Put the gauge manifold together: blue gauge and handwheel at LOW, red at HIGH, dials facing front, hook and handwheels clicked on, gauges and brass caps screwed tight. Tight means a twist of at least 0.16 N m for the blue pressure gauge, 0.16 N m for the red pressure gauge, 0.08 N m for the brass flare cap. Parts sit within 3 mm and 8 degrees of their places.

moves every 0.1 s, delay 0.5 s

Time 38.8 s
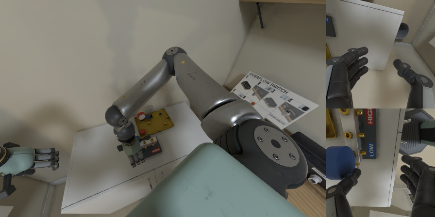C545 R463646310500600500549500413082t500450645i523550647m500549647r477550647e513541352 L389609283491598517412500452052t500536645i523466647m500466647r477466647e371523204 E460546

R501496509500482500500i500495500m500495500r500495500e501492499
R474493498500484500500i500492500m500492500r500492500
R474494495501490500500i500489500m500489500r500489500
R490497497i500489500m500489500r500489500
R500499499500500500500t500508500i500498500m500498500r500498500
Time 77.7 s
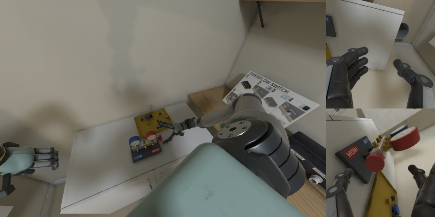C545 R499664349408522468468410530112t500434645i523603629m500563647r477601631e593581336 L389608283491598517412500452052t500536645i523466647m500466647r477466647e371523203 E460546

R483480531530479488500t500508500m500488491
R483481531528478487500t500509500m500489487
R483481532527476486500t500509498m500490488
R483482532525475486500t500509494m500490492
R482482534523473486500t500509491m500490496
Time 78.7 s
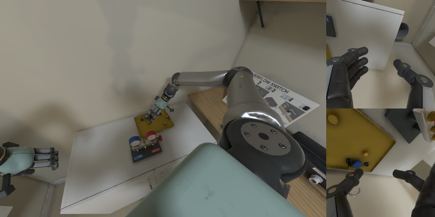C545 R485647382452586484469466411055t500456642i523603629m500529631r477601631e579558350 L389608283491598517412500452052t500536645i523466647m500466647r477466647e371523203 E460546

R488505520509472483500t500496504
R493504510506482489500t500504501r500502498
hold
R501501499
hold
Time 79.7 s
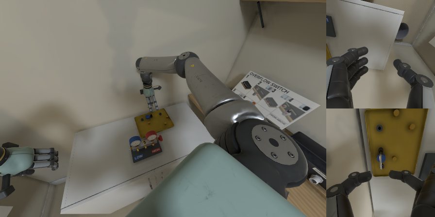C545 R476642406500600500541500409031t500474630i523603629m500523630r477601631e526546356 L389608282491598517412500452052t500536645i523466647m500466647r477466647e371523203 E460546

R502544496500502500500t500502499m500497500r500502498
R501549498t500504499m500496500
R501540500t500504500
R500524499t500501499i500499500m500497499r500502498
R500511498t500499500i500500499m500499500
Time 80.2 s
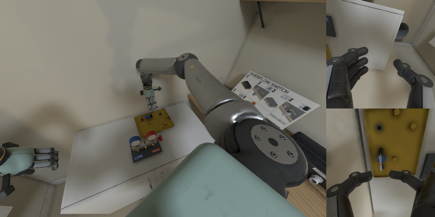C545 R476645406500600500540500408030t500475629i523603629m500523630r477601631e526547356 L389608282491598517412500452052t500536645i523466647m500466647r477466647e371523203 E460546

Rt500499500i500500499m500499500
R501500498t500503499i500498502m500495498r500501499
R501499499t500501500i500501500m500500501r500503497
Rt500502500m500501501r500504496
R501499499t500503500m500499501r500504497
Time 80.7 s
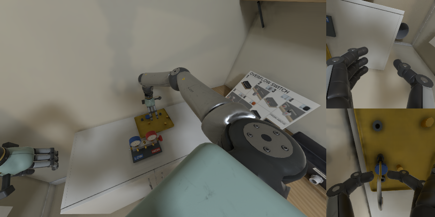C545 R476665405500600500539500408023t500478629i523602630m500519630r477600631e521561354 L389608282491598517412500452052t500536645i523466647m500466647r477466647e371523203 E460546

R502499499t500505500m500495500
R502500499m500495500
Rt500504500m500495500
Rt500504500m500495500
R501500499m500495500
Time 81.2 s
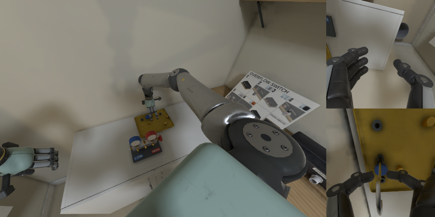C545 R476666406500600500539500408021t500479629i523603629m500518631r477599632e520562354 L389608282491598517412500452052t500536645i523466647m500466647r477466647e371523203 E460546

Rt500504500m500495500
R501499498t500504500m500495500
Rt500504500m500495500
Rt500499500m500499500
Rt500502498i500499501m500495497r500498501
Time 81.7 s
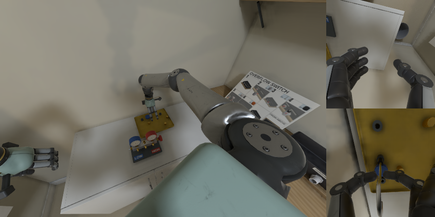C545 R476667406500600500539500408009t500485629i523603629m500511631r477603629e520562354 L389608282491598517412500452052t500536645i523466647m500466647r477466647e371523203 E460546

Rt500505496i500496504m500491493r500494505
R502497499t500508495i500492506m500488491r500494505
R501495498i500492506m500489493r500494505
R501491498t500508496i500494505m500488493r500494505
R501488499i500493504r500493505
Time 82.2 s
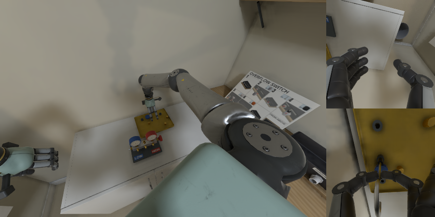C545 R476667406500600500539500408002t500487630i523603629m500507631r477603629e520562354 L389608282491598517412500452052t500536645i523466647m500466647r477466647e371523203 E460546

R501483499i500493504r500493504
R501479498i500493504r500493504
R501481499i500493504r500493504
Ri500493504r500493504
R501498498i500493504r500493504
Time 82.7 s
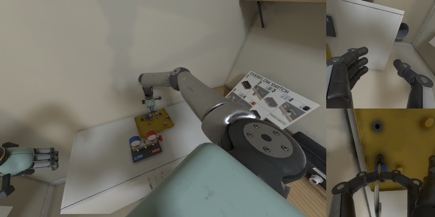C545 R476665406500600500539500408000t500488628i523595636m500506630r477594636e521561354 L389608282491598517412500452052t500536645i523466647m500466647r477466647e371523203 E460546

Ri500493503r500493503
hold
hold
hold
R502498498
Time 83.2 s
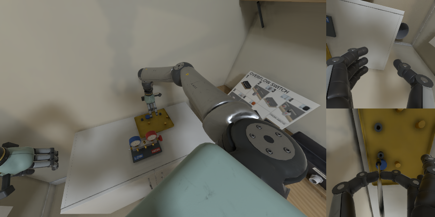C545 R476657406500600500539500408000t500489628i523583642m500506630r477584642e523556355 L389608282491598517412500452052t500536645i523466647m500466647r477466647e371523203 E460546

hold
R502499498
hold
hold
R500484491499500495500t500508495i500501500m500486491e485490497
R499469482499500490500t500512492m500481486e479480495
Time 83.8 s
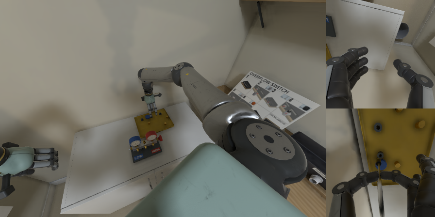C545 R476657406500600500539500408000t500489628i523577645m500506630r477578645e524556355 L389608282491598517412500452052t500536645i523466647m500466647r477466647e371523203 E460546

R497464471499500486500e474479492
R497468461499500483500t500513492m500480485e470479490
R496472455499501484500e469476487
R495474451499501486500e470471485
R495478449499501490500e479469486
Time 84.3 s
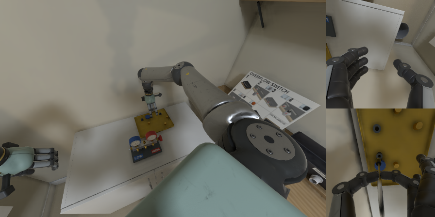C545 R476655404503600499539498408000t500489628i523577645m500506630r477578645e522554355 L389608282491598517412500452052t500536645i523466647m500466647r477466647e371523203 E460546

R495481447e493471491
R495487448500501504500e517480502
R495492450501501512500e533487509
R495498454501501517500
R494502456500501520500
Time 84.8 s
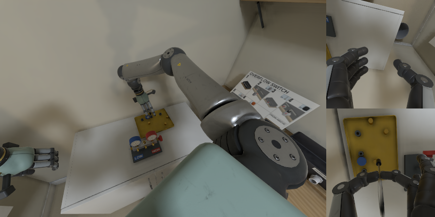C545 R475640387527596498537488408000t500489628i523578645m500506630r477578645e511539350 L389609282491598517412500452052t500536645i523466647m500466647r477466647e371523203 E460546

R495505460500501517500
R496506466500501511500e520514507
R497504480499500506500
R499502492
hold
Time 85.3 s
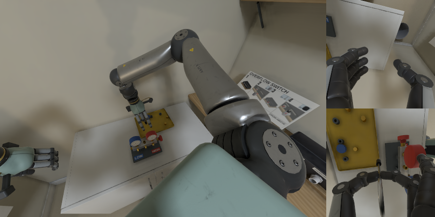C545 R471633360522598500536492407000t500489628i523578645m500506630r477578645e523528352 L389609282491598517412500452052t500536645i523466647m500466647r477466647e371523203 E460546

hold
hold
hold
R501499500
hold
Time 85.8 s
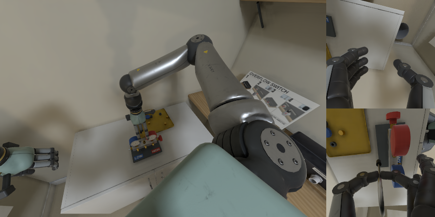C545 R468636344500600500536500407000t500489628i523578645m500506630r477578645e534532355 L389609283491598517412500452052t500536645i523466647m500466647r477466647e371523203 E460546

hold
hold
R506500493498499499500
R511501486495498498500
R512502482496499498500
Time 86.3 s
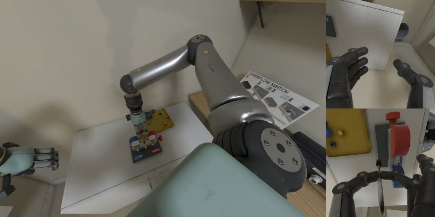C545 R468636344500600500536500407000t500489628i523578645m500506630r477578645e534532355 L389608283491598517412500452052t500536645i523466647m500466647r477466647e371523203 E460546

R510502481
R507502483
R505503487
R503504491
R502504495
R501504498
